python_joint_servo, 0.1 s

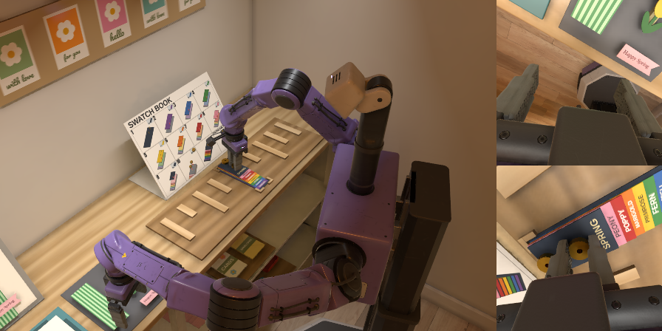R joints 140 -12 -23 105 47 -53 106, 489 -337 48, 0 0 -100, -78 63 0, 23. L joints 135 47 36 89 -34 -89 50, 544 339 123, 0 0 -100, 0 -100 0, 94. Torso joints 680. Camera 69 904 1150, 22 -73 -65, -96 -28 0
right.servo_j([2.439, -0.202, -0.399, 1.827, 0.828, -0.916, 1.856])
right.gripper.move(0.023)
left.servo_j([2.356, 0.826, 0.624, 1.561, -0.592, -1.550, 0.871])
left.gripper.move(0.094)
torso.move(0.680)

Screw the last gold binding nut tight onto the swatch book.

right.gripper.move(0.037)
